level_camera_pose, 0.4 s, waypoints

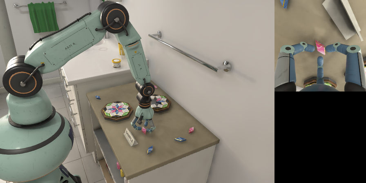R 32 716 829, 0 100 0, -68 0 74, 33, tips 0 -25 133, 21 13 132, -21 12 133. Base. Camera 732, 0 51 86, 100 1 0
R508679457500600500432500574033t500500500i500500500m500500500 B500500500

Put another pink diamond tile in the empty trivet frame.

R508682457500600500431500572033
